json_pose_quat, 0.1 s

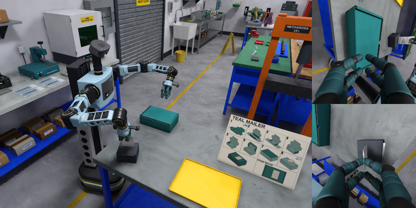R 417 -441 187, -5 40 -92, 11 -91 -40, 0, tips 19 -6 130, 19 5 130, -19 6 131, -19 -6 131. L 541 119 172, -16 -65 -74, -18 -72 67, 4, tips 19 10 131, 19 -10 131, -19 -10 131, -19 10 131. Base. Camera 765 -1292 950, -17 84 -51, 98 21 2
{"right": {"position": [0.417, -0.441, 0.187], "rotation": [0.205, -0.977, -0.057, 0.011], "gripper": 0.000, "thumb": [0.019, -0.006, 0.130], "index": [0.019, 0.005, 0.130], "middle": [-0.019, 0.006, 0.131], "ring": [-0.019, -0.006, 0.131]}, "left": {"position": [0.541, 0.119, 0.172], "rotation": [0.356, 0.926, -0.113, -0.043], "gripper": 0.004, "thumb": [0.019, 0.010, 0.131], "index": [0.019, -0.010, 0.131], "middle": [-0.019, -0.010, 0.131], "ring": [-0.019, 0.010, 0.131]}, "base": [0.000, 0.000, 0.000]}

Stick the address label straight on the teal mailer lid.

{"right": {"position": [0.429, -0.389, 0.220], "rotation": [0.151, -0.988, -0.029, 0.004], "thumb": [0.019, 0.000, 0.127], "index": [0.019, -0.007, 0.124], "middle": [-0.019, -0.008, 0.124], "ring": [-0.019, 0.008, 0.125]}, "left": {"rotation": [0.357, 0.926, -0.112, -0.043], "thumb": [0.019, 0.010, 0.130]}}
